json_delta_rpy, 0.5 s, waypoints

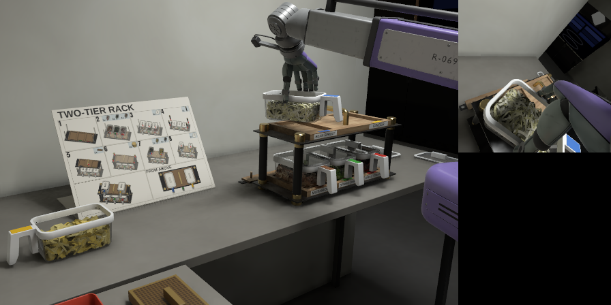R 689 227 1095, 0 -1 -100, 72 -69 0, 93, tips 15 -9 122, 21 106 118, 4 103 123, -12 106 119, -28 97 101. Base. Camera -477 664 1274, 94 -20 -27, -21 -98 0

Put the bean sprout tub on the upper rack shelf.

{"arm": {"position": {"x": 27.0, "y": -38.2, "z": -10.6}, "rotation": {"roll": -0.3, "pitch": -0.3, "yaw": -21.2}, "grip": 0.90, "thumb": {"thumb_x": -0.7, "thumb_y": 41.9, "thumb_z": -1.0}, "index": {"index_x": -0.5, "index_y": -21.4, "index_z": 5.1}, "middle": {"middle_x": -0.1, "middle_y": -15.3, "middle_z": 1.0}, "ring": {"ring_x": -0.3, "ring_y": -7.0, "ring_z": 1.9}}, "base": {"forward": 0.2, "left": 0.2, "turn_left": 0.0}}
